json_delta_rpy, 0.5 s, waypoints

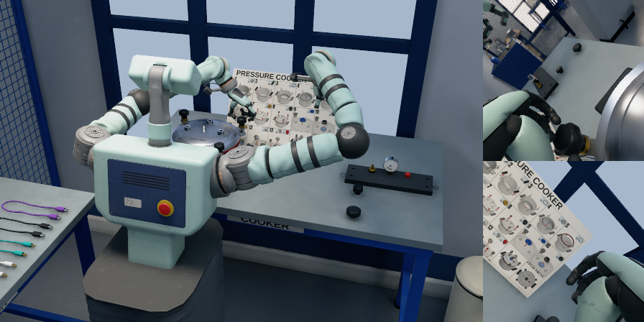R 473 -377 1142, 0 0 -100, 100 -5 0, 28, tips 13 11 90, 13 67 91, 5 36 62. L 508 -108 1031, 0 1 -100, 10 99 1, 28, tips 13 -12 91, 13 -67 92, 6 -37 62. Base. Camera -1154 -607 1924, 82 25 -52, 28 -96 -1

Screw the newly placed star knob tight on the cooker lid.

{"right": {"position": {"x": 0.3, "y": -1.3, "z": -0.9}, "rotation": {"roll": 0.1, "pitch": 0.0, "yaw": 0.0}, "thumb": {"thumb_x": 0.1, "thumb_y": 0.0, "thumb_z": 0.0}, "index": {"index_x": 0.0, "index_y": -0.2, "index_z": 0.0}, "middle": {"middle_x": 0.0, "middle_y": 0.0, "middle_z": 0.1}}, "left": {"position": {"x": -0.1, "y": -0.4, "z": -0.5}, "rotation": {"roll": -0.2, "pitch": 0.1, "yaw": 0.4}, "grip": 0.25, "thumb": {"thumb_x": 1.0, "thumb_y": -5.0, "thumb_z": 0.0}, "index": {"index_x": 1.0, "index_y": 5.0, "index_z": 0.0}, "middle": {"middle_x": 0.0, "middle_y": 0.7, "middle_z": -0.7}}, "base": {"forward": 0.2, "left": 0.4, "turn_left": 0.0}}
